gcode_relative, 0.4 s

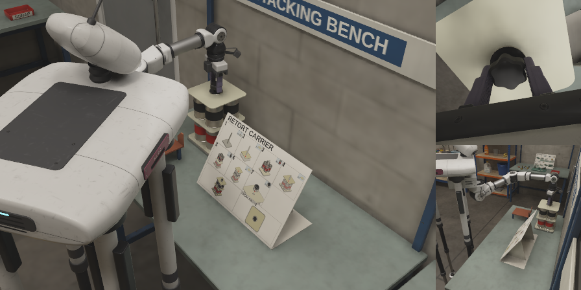R 875 -69 1068, 0 0 -100, -73 -68 0, 46. Base. Camera -739 -572 2040, 77 24 -60, 29 -96 0

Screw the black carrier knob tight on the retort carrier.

G91 G1 X0.0 Y0.0 Z-0.3 A0.0 B0.0 C-46.2 S36.2
